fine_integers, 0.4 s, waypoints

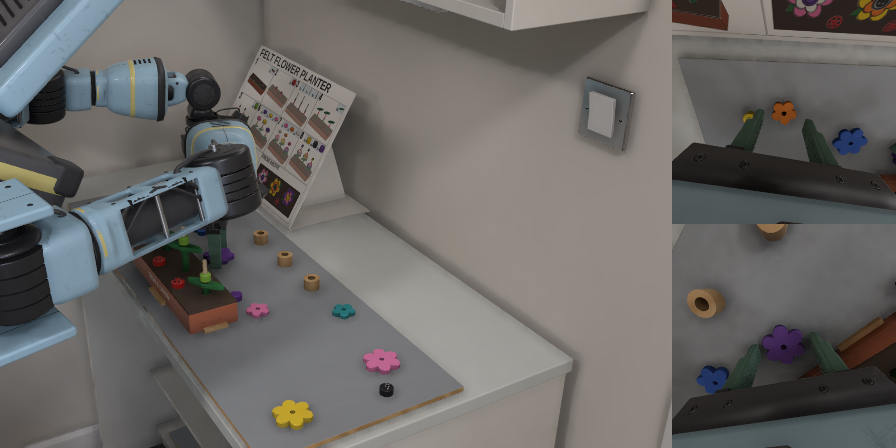R 555 63 23, 0 0 -100, -65 -76 0, 68. L 673 285 50, 0 0 -100, -35 -94 0, 54. Base. Camera -214 -1161 784, 59 68 -44, 76 -65 1
55487,6318,2262,-29467,10828,-49,6807,67330,28477,4965,30895,-5636,-7,5409,0,0,0

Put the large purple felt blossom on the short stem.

55492,6315,2255,-29466,10829,-49,5807,67330,28481,4961,30895,-5634,-8,5409,-4,15,0
